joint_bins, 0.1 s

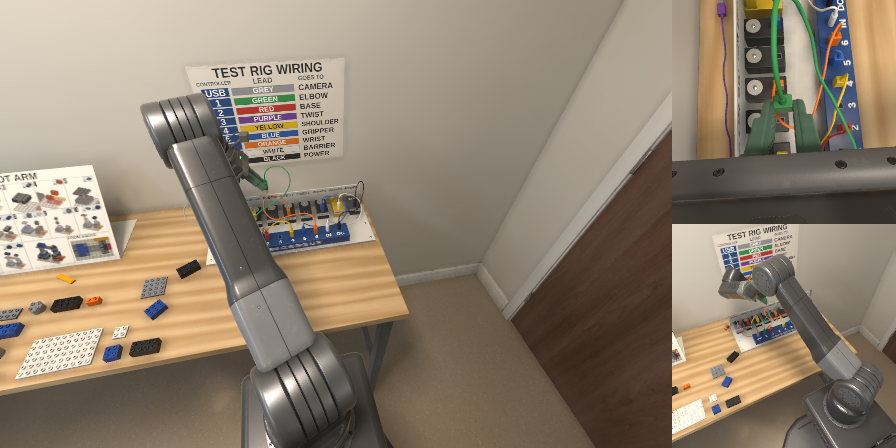R joints -21 63 52 -34 84 119, 709 56 189, -4 -61 -79, -100 -1 5, 16. Torso joints 530. Base. Head -12 44. Camera -87 -16 755, 70 -15 -70, -21 -98 0

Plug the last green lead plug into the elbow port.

128 134 129 127 122 134 0 128 128 128 128 128 128
